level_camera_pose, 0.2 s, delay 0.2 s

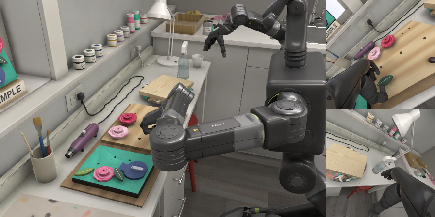R 256 516 1452, 0 100 -1, -66 0 75, 96, tips 15 -12 123, 21 106 124, 4 106 125, -13 107 122, -28 104 102. L -27 687 980, 2 100 -1, 95 -2 -31, 20, tips 17 -22 106, 17 -71 108, 6 -43 74, -10 -40 66, -22 -39 59. Base. Camera 1500, 0 50 87, 100 -1 0
R564629613500600499434500575096t500500500i500500500m500500500r500500500l500500500 L493672495502600499595498469020t500500500i500500500m500500500r500500500l500500500 B500500500

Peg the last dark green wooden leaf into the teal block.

hold
